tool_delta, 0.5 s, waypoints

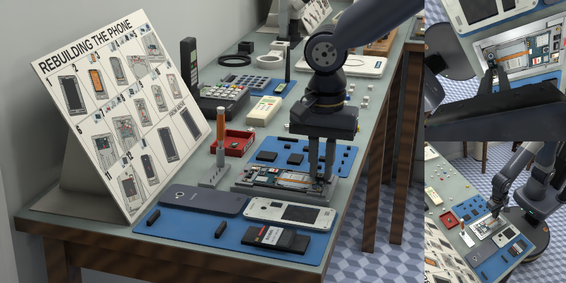R 186 504 1039, 0 100 0, -94 0 35, 15. Base. Camera 537, -1 39 92, 100 2 0

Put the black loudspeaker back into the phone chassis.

R500500502500500500495 B500500500
